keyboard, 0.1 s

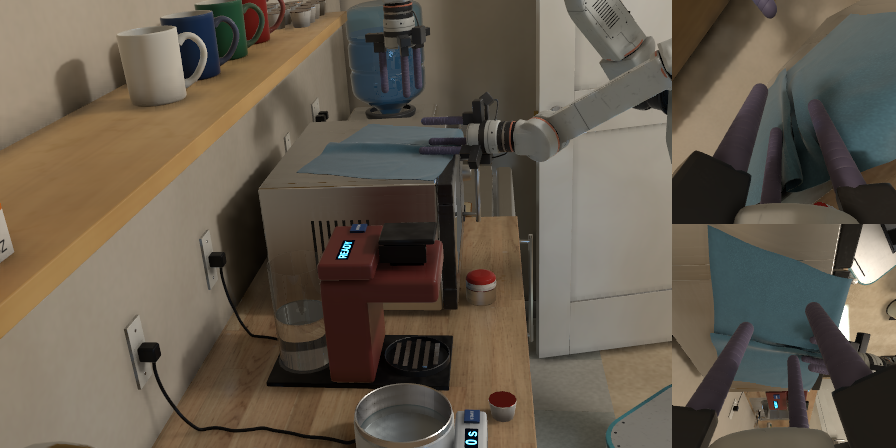R 113 391 1712, 0 100 0, 82 0 57, 72. L 151 475 1590, -90 5 43, 39 50 77, 57. Camera 793, -4 38 92, 100 10 0

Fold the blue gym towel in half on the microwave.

L> f1 x10
